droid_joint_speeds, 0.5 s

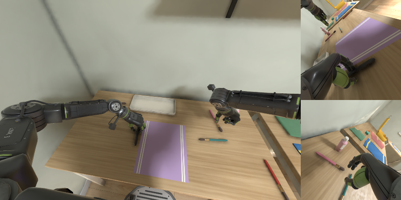R joints 97 41 -121 96 66 -90 137, 501 -317 911, -1 0 -100, 22 -98 0, 31, tips 15 24 124, 24 69 125, 6 70 125, -10 40 66, -21 40 60. L joints 66 48 -96 94 104 -41 -55, 428 140 815, -1 0 -100, -7 100 0, 23, tips 15 -25 125, 24 -63 126, 7 -63 125, -10 -40 66, -21 -39 60. Torso joints 461. Base. Camera 103 12 1431, 68 10 -72, 15 -99 0

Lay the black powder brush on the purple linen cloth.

[-0.25, -0.24, -0.02, -0.67, -0.01, 0.31, -0.26, 0.68, 0.000, 0.000, 0.000, 0.000, 0.000, 0.000, 0.000, 0.000, 0.000, 0.000, 0.000, 0.000, 0.000, 0.000, 0.000, 0.00, -0.02, -0.01, 0.00, -0.02, 0.01, 0.03, 1.00, 0.000, -0.013, -0.001, 0.000, 0.016, -0.002, 0.000, 0.012, 0.000, 0.000, 0.000, 0.000, 0.000, 0.000, 0.000, 0.002, 0.000, 0.000, 0.000]
